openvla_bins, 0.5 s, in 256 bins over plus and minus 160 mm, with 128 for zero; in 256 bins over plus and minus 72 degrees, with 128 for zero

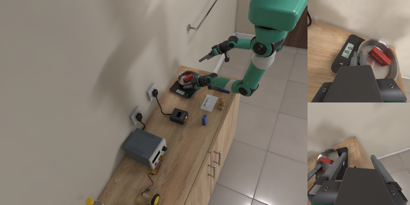R 356 -302 1732, -55 30 78, 73 -29 62, 80. L 212 -109 1662, -53 12 84, 19 -95 26, 6. Base. Camera 2075, -17 -63 -76

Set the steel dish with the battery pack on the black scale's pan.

128 128 128 128 128 128 255 129 130 130 128 128 128 0 128 128 128
